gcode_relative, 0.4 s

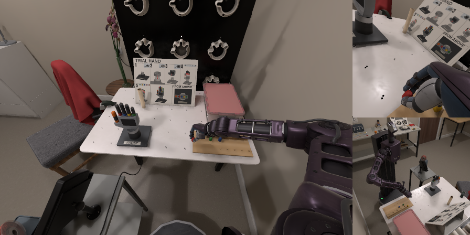R 483 -195 67, -4 27 -96, 99 15 0, 10, tips 12 27 105, 20 48 106, 6 51 105, -8 34 50, -18 33 45. Base. Head -14 46. Camera 129 -22 613, 68 -16 -72, -24 -97 0

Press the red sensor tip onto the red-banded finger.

G91 G1 X7.2 Y71.3 Z61.4 A0.0 B0.0 C0.0 S0.0
M100 (ring) 0.1 0.9 -1.6
M100 (little) -0.2 1.1 -0.5
